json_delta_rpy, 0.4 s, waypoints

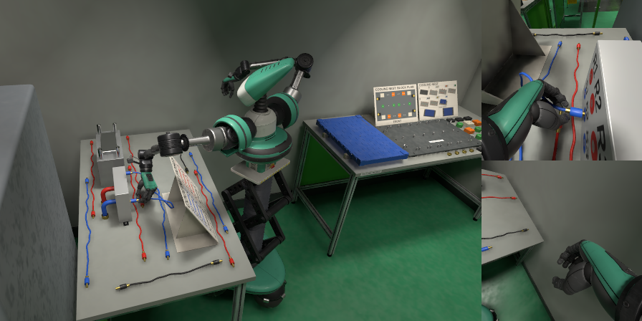R 414 -201 1204, 0 0 -100, 100 0 0, 28, tips 15 25 124, 21 68 125, 4 68 126, -12 69 122, -28 71 109. L 286 555 910, 14 47 -87, 99 -3 15, 11, tips 15 -33 125, 24 -59 125, 7 -58 126, -10 -40 66, -22 -39 60. Base. Camera -908 1312 2093, 51 -65 -56, -75 -65 8

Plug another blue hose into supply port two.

{"right": {"position": {"x": 0.3, "y": 0.4, "z": 0.0}, "rotation": {"roll": 0.0, "pitch": -0.1, "yaw": 0.0}, "thumb": {"thumb_x": -0.1, "thumb_y": -0.5, "thumb_z": -0.1}, "index": {"index_x": -0.1, "index_y": -1.4, "index_z": 0.0}, "middle": {"middle_x": 0.0, "middle_y": 0.8, "middle_z": -0.2}, "ring": {"ring_x": 0.0, "ring_y": -0.1, "ring_z": 0.0}, "little": {"little_x": 0.1, "little_y": -0.1, "little_z": 0.0}}, "left": {"position": {"x": 0.3, "y": 0.5, "z": 0.0}, "rotation": {"roll": 0.2, "pitch": -0.1, "yaw": -0.3}, "grip": 0.00, "thumb": {"thumb_x": 0.0, "thumb_y": 1.0, "thumb_z": -1.0}, "index": {"index_x": 0.2, "index_y": 8.7, "index_z": 0.3}, "middle": {"middle_x": 0.2, "middle_y": 9.5, "middle_z": -0.6}, "ring": {"ring_x": -0.1, "ring_y": -0.9, "ring_z": -0.2}, "little": {"little_x": 0.7, "little_y": -0.3, "little_z": -0.6}}, "base": {"forward": -0.2, "left": 0.2, "turn_left": 0.0}}
